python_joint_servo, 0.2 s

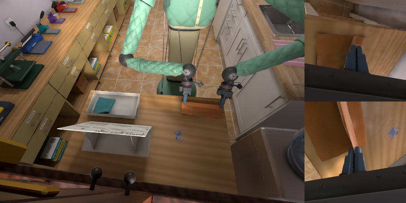R joints 30 26 -62 117 10 -92 155, 647 5 58, 53 1 -85, 85 1 53, 2. L joints 68 56 -105 122 27 -64 -3, 658 239 59, 52 -1 -85, 85 0 52, 2. Torso joints 830. Base. Camera 1157 -110 868, -52 -11 -85, -12 99 -5
right.servo_j([0.524, 0.450, -1.078, 2.036, 0.176, -1.607, 2.697])
right.gripper.move(0.002)
left.servo_j([1.194, 0.981, -1.829, 2.135, 0.467, -1.115, -0.060])
left.gripper.move(0.002)
torso.move(0.830)
base.move(0.000, 0.000, 0.000)

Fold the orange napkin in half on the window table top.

right.servo_j([0.441, 0.439, -1.057, 2.052, 0.040, -1.565, 2.675])
right.gripper.move(0.001)
left.servo_j([1.142, 0.989, -1.836, 2.154, 0.317, -1.121, 0.010])
left.gripper.move(0.000)
